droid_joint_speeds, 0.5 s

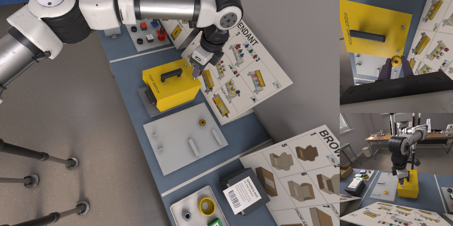R joints -36 100 90 59 81 94 -139, 892 62 197, 1 -1 -100, 91 43 0, 27. Torso joints 641. Base. Camera 586 -208 652, 28 32 -91, 90 -41 14

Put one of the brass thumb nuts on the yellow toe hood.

[0.00, -0.03, 0.02, -0.03, 0.02, -0.03, -0.02, 1.00, 0.000, 0.000, 0.000, 0.000]
